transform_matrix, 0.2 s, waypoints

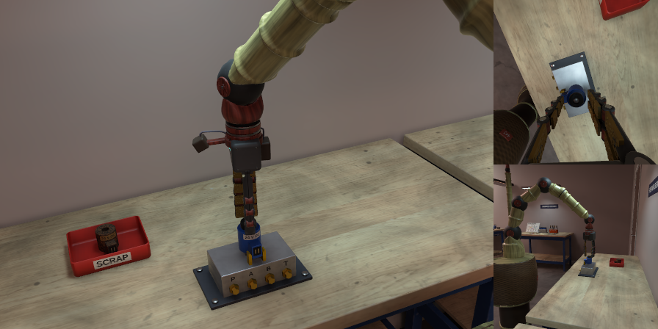R 623 -10 150, 1 1 -100, 81 -59 0, 52. Camera -47 555 720, 68 -58 -46, -67 -74 -5
matrix: 0.586 0.810 0.007 0.623 0.810 -0.586 0.006 -0.010 0.009 0.002 -1.000 0.150; gripper: 0.052

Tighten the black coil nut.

matrix: 0.600 0.800 0.006 0.620 0.800 -0.600 0.005 -0.010 0.008 0.002 -1.000 0.169; gripper: 0.065
